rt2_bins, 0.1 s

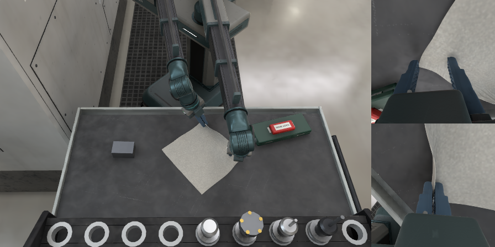R 454 528 27, -26 27 -93, 95 -12 -30, 2. L 468 713 23, -31 -13 -94, 57 -82 -7, 40. Camera 971 925 996, -40 -39 -83, -70 71 0

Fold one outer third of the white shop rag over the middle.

0 128 128 128 128 128 128 254 128 128 128 128 128 128 128
